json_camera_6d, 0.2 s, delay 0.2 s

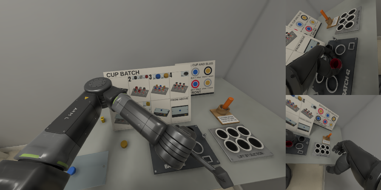R 363 81 125, 4 76 65, 29 -63 72, 60, tips 15 10 124, 21 85 126, 4 85 125, -12 85 122, -27 83 111. L 164 216 393, 5 76 65, -68 50 -53, 32, tips 15 -20 125, 24 -68 125, 6 -67 124, -10 -43 56, -22 -42 51. Base. Camera 462, -5 -76 -65
{"right": {"position": [0.363, 0.081, 0.125], "rotation": [-0.955, -0.157, 0.250, 0.292, -0.629, 0.720], "gripper": 0.060, "thumb": [0.015, 0.010, 0.124], "index": [0.021, 0.085, 0.126], "middle": [0.004, 0.085, 0.125], "ring": [-0.012, 0.085, 0.122], "little": [-0.027, 0.083, 0.111]}, "left": {"position": [0.164, 0.216, 0.393], "rotation": [0.728, 0.416, -0.545, -0.684, 0.497, -0.535], "gripper": 0.032, "thumb": [0.015, -0.020, 0.125], "index": [0.024, -0.068, 0.125], "middle": [0.006, -0.067, 0.124], "ring": [-0.010, -0.043, 0.056], "little": [-0.022, -0.042, 0.051]}, "base": [0.000, 0.000, 0.000]}

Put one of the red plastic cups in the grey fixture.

{"right": {"position": [0.363, 0.081, 0.125], "rotation": [-0.955, -0.157, 0.250, 0.292, -0.629, 0.720], "gripper": 0.060, "thumb": [0.015, 0.009, 0.124], "index": [0.021, 0.084, 0.126], "middle": [0.004, 0.085, 0.125], "ring": [-0.012, 0.085, 0.122], "little": [-0.028, 0.087, 0.109]}, "left": {"position": [0.164, 0.216, 0.394], "rotation": [0.729, 0.415, -0.545, -0.683, 0.497, -0.535], "gripper": 0.019, "thumb": [0.015, -0.021, 0.125], "index": [0.024, -0.068, 0.125], "middle": [0.006, -0.067, 0.124], "ring": [-0.010, -0.043, 0.056], "little": [-0.022, -0.042, 0.051]}, "base": [0.000, 0.000, 0.000]}
